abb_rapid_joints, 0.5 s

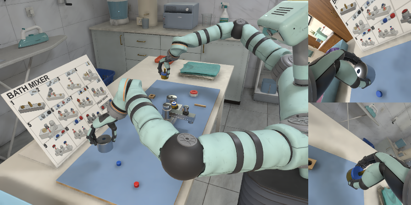R joints 123 69 -109 86 -123 73 -124, 679 -307 107, 1 0 -100, 88 -47 1, 34, tips 14 15 105, 20 61 105, 6 63 105. L joints 99 67 -70 90 93 -103 111, 664 281 106, 0 0 -100, -84 -54 -1, 43, tips 13 -12 104, 20 -67 105, 5 -69 105. Torso joints 131. Base. Camera 264 759 587, 36 -79 -50, -92 -40 -3
T_ROB_R: MoveAbsJ [123.5,69.1,-109.4,86.3,-123.4,73.4,-123.6], vmax, fine, tool0;
T_ROB_R: g_MoveTo 34.5;
T_ROB_R: Set_thumb [14.2,14.9,104.5];
T_ROB_R: Set_index [20.5,60.6,105.3];
T_ROB_R: Set_middle [5.7,63.4,104.6];
T_ROB_L: MoveAbsJ [99.2,67.1,-70.5,90.5,93.0,-103.0,111.5], vmax, fine, tool0;
T_ROB_L: g_MoveTo 43.3;
T_ROB_L: Set_thumb [12.6,-11.6,104.3];
T_ROB_L: Set_index [19.7,-66.6,105.3];
T_ROB_L: Set_middle [5.4,-68.6,105.0];
Set_torso [130.9];
Set_base [0.0,0.0,0.0];

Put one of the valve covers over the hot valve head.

T_ROB_R: MoveAbsJ [126.9,72.7,-105.8,99.1,-120.9,69.8,-131.2], vmax, fine, tool0;
T_ROB_R: g_MoveTo 19.7;
T_ROB_R: Set_thumb [15.0,31.5,100.5];
T_ROB_R: Set_index [19.3,50.7,103.3];
T_ROB_R: Set_middle [4.7,56.4,102.8];
T_ROB_L: MoveAbsJ [106.3,70.7,-71.8,100.7,104.4,-113.9,123.8], vmax, fine, tool0;
T_ROB_L: g_MoveTo 28.4;
T_ROB_L: Set_thumb [14.0,-28.2,101.7];
T_ROB_L: Set_index [18.8,-59.3,104.5];
T_ROB_L: Set_middle [5.4,-60.0,103.1];
